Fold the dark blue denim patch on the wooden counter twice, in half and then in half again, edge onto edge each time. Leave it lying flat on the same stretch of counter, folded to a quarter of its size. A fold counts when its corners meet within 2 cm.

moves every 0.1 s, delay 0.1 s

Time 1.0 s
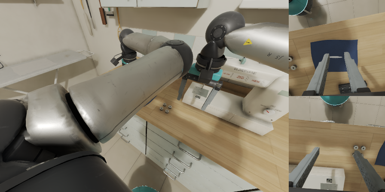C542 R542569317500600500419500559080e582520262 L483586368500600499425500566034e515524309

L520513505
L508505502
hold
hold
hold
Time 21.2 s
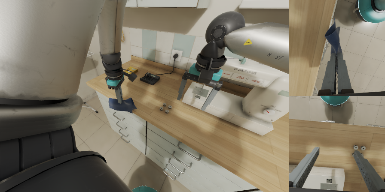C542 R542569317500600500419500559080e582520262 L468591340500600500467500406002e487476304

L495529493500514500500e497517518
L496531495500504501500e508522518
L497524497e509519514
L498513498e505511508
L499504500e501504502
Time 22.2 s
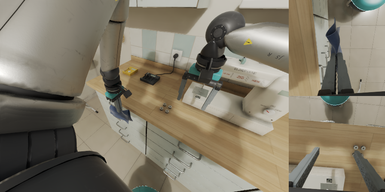C542 R542569317500600500419500559080e582520262 L466604337500600500448500414002e485484312

L500500500500501500500
hold
hold
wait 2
L505501506
L511502513500501500500
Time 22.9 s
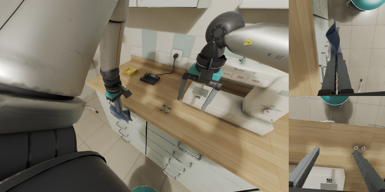C542 R542569317500600500419500559080e582520262 L466604337500600500448500415002e485485313

L516503521500502500500
L519503526500502500500
L519503528498502501500
L520502528496503502500
L520501527494503503500
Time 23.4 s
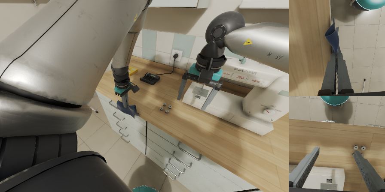C542 R542569317500600500419500559080e582520262 L475606349498600498445497416002e497494314

L520500526494502504500e521531503
L519500526494502505500e519536504
L520500527494502504500e514539505
L519502525492502505500e505543509
L518504523491502506500e496547513
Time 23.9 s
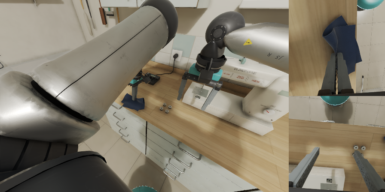C542 R542569317500600500419500559080e582520262 L486606363490598486443483420002e505514316

L514505519492501505500e486543516
L512505514493501504500
L506503508496501503500
hold
L501500500500500500500
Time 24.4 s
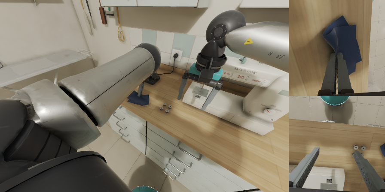C542 R542568317500600500419500559080e582519262 L491608371481595474444468423002e499529322

L501500500
hold
L500500500499500500516
hold
hold
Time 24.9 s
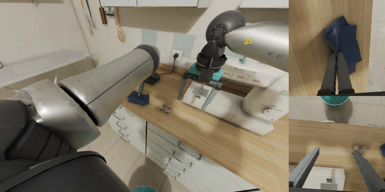C542 R542568317500600500419500559080e582519262 L491608371481595474444467424013e498530323

hold
hold
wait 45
L500500500500500500504
L501495502
L503490504500500500504
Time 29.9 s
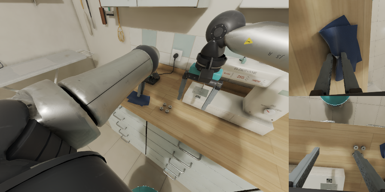C542 R542568317500600500419500559080e582519262 L491608371481595474444467424022e497530323

L506484508
L508481510500499500524
L504484505503489500500
L498490497506477501500
L497492492508469501500
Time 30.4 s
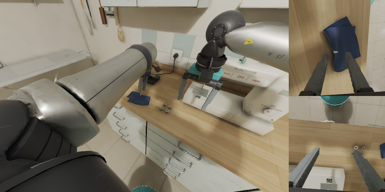C542 R542568317500600500419500559080e582519262 L494600374483595474449469420044e494529324

L495492491508465501500
L494492491509463502500
L494492491509462502500
L495492491509462502500
L494492492509463501500
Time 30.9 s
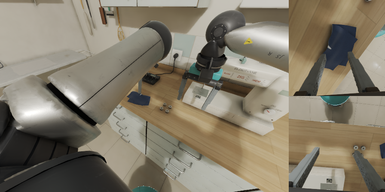C542 R542568317500600500419500559080e581519263 L491595369496598483517484403050e506514316

L493492492509462502500
L493491491508462502500
L494492492507466501500
L495494495506474501500
L497497496504483501500
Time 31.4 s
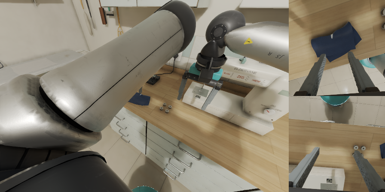C542 R542568317500600500419500559080e582519263 L488592365501600496571497430050e512508309

hold
hold
L500500500500500500500
hold
L500500500
L500508501500502500516
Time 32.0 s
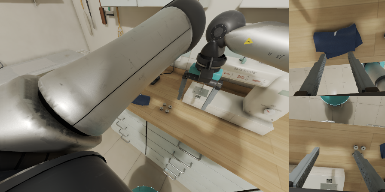C542 R542568317500600500419500559080e582519262 L487591364500600500581500442050e514508306

L499525502500505500500
L498539502500506500500e497519510
L498544501500505500500e496520510
L499535501501503500500
L500519500
